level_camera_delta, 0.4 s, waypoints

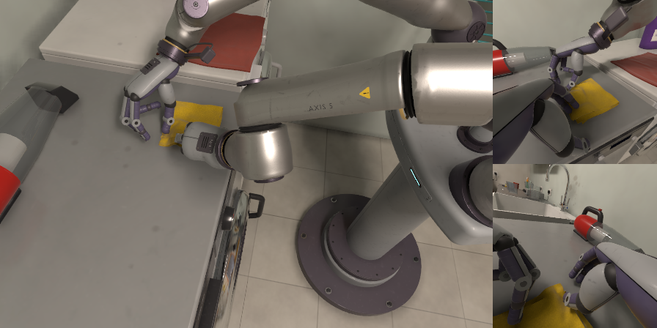R -166 552 453, 4 92 -38, -85 -17 -50, 28, tips 17 30 137, 25 75 138, 6 75 137, -11 30 88. L -38 553 421, 12 87 48, 96 1 -26, 60, tips 16 -13 137, 26 -90 138, 6 -90 137, -11 -31 88. Camera 574, 4 83 56, 100 -5 0

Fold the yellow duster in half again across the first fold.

R500503499500500500502t497498500i500500500m500500500r500500500 L509501501500500500499t500499500i500500500m500500500r500500500
